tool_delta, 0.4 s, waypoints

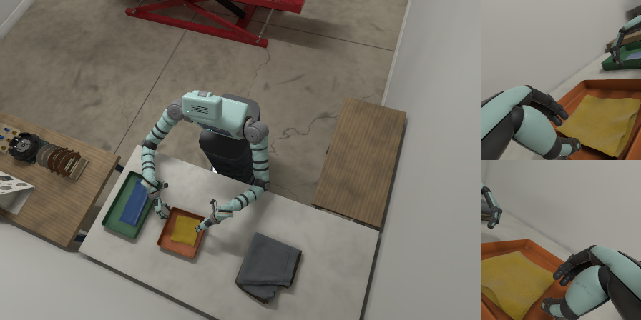R -559 1489 267, 42 85 -31, -8 -30 -95, 28, tips 13 19 104, 18 59 105, 3 60 105. L -368 1487 198, -48 88 5, 64 31 71, 28, tips 13 -19 105, 18 -60 105, 4 -60 105. Base. Camera 1580, -9 93 36, 99 10 0

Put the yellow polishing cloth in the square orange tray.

R500497493499499498508t500494500i500506500m500506500 L501502493501498501507t500505500i500495500m500495500
